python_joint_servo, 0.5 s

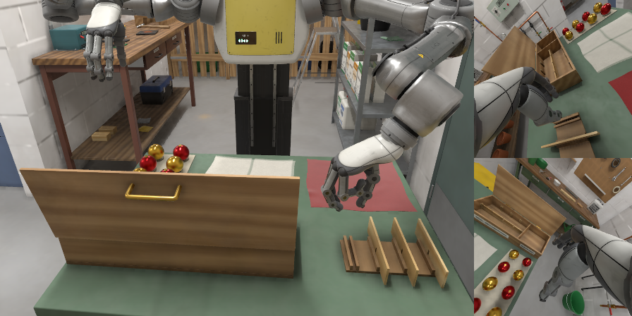R joints 37 87 -12 125 -104 83 -133, 492 -328 322, 0 0 -100, 100 0 0, 104, tips 9 -10 133, 25 112 135, 7 113 135, -11 113 131. L joints 70 51 -70 76 115 -57 -54, 726 208 120, 1 -1 -100, -16 99 -1, 28, tips 15 -29 134, 26 -73 135, 6 -73 135, -11 -43 71. Torso joints 780. Base. Camera 1345 72 539, -88 -12 -47, -11 99 -3
right.servo_j([0.642, 1.510, -0.215, 2.186, -1.812, 1.446, -2.321])
right.gripper.move(0.104)
right.move_thumb(0.009, -0.010, 0.133)
right.move_index(0.025, 0.112, 0.135)
right.move_middle(0.007, 0.113, 0.135)
right.move_ring(-0.011, 0.113, 0.131)
left.servo_j([1.223, 0.897, -1.225, 1.322, 2.001, -0.994, -0.937])
left.gripper.move(0.028)
left.move_thumb(0.015, -0.029, 0.134)
left.move_index(0.026, -0.073, 0.135)
left.move_middle(0.006, -0.073, 0.135)
left.move_ring(-0.011, -0.043, 0.071)
torso.move(0.780)
base.move(0.000, 0.000, 0.000)

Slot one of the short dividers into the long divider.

right.servo_j([0.639, 1.510, -0.215, 2.187, -1.814, 1.444, -2.320])
left.servo_j([1.170, 0.842, -1.168, 1.082, 2.071, -1.194, -1.284])
left.gripper.move(0.026)
left.move_index(0.026, -0.072, 0.135)
left.move_middle(0.006, -0.072, 0.135)
torso.move(0.782)
